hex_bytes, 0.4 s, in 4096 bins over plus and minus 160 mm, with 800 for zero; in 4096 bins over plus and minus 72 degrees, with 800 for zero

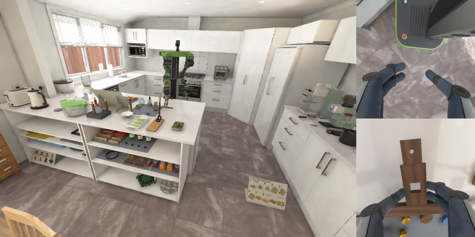R -125 707 1794, -7 97 -23, -13 -24 -96, 38, tips 0 -28 144, 12 27 146, -12 27 146. L 179 913 2741, 0 100 0, -58 0 82, 40, tips 0 29 145, 12 -28 146, -12 -28 146. Base. Camera 1675, 2 44 90, 100 -4 0

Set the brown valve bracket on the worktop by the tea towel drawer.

83E7FF8067EE87462ED1C800800800800800800800800800800800800800800800AF0800800800800800800800800800800800800
